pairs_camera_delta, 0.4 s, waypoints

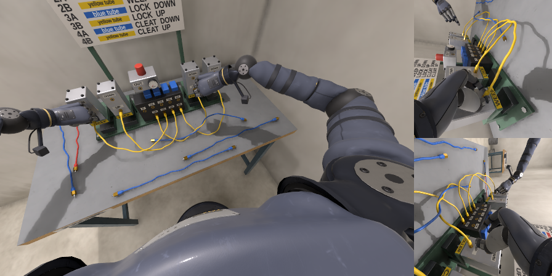R -26 -201 612, -36 -14 92, -86 44 -27, 13, tips 15 27 124, 15 66 125, 6 44 74, -10 40 66, -21 39 59. L -490 -76 592, -22 -4 97, -93 32 -20, 0, tips 18 -38 123, 17 -59 124, 6 -45 62, -10 -43 56, -22 -42 51. Base. Camera 604, 0 -53 -85

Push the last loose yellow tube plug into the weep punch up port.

R: position x=-2 y=-1 z=+3 rotation rx=-0.2 ry=+0.1 rz=-0.1 grip=+1 thumb thumb_x=+0 thumb_y=+0 thumb_z=+0 index index_x=+0 index_y=+0 index_z=+0 middle middle_x=+0 middle_y=+0 middle_z=+0 ring ring_x=+0 ring_y=+0 ring_z=+0 little little_x=+0 little_y=+0 little_z=+0 | L: position x=-4 y=-2 z=+3 rotation rx=+0.6 ry=-0.7 rz=-0.3 thumb thumb_x=+1 thumb_y=-27 thumb_z=-13 index index_x=+4 index_y=+28 index_z=-14 middle middle_x=+0 middle_y=+0 middle_z=+0 ring ring_x=+0 ring_y=+0 ring_z=-1 little little_x=+0 little_y=+0 little_z=+0
